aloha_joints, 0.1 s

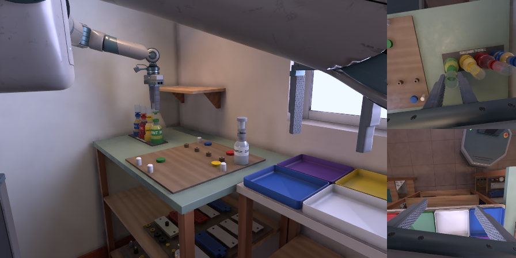R joints 54 51 -47 114 -105 111 -128, 541 -324 252, 0 0 -100, 0 100 0, 128. L joints 96 81 -112 94 90 -74 25, 494 620 197, 0 0 -100, -21 98 0, 32. Torso joints 834. Base. Camera 133 -619 374, 41 88 -23, 90 -43 -3
[1.682, 1.416, -1.951, 1.642, 1.563, -1.298, 0.437, 0.25, 0.950, 0.887, -0.817, 1.994, -1.833, 1.936, -2.230, 1.00, 0.834, 0.000, 0.000, 0.000]

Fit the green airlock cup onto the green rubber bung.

[1.670, 1.414, -1.955, 1.640, 1.560, -1.282, 0.439, 0.21, 0.950, 0.887, -0.817, 1.994, -1.833, 1.936, -2.230, 1.00, 0.834, 0.000, 0.000, 0.000]
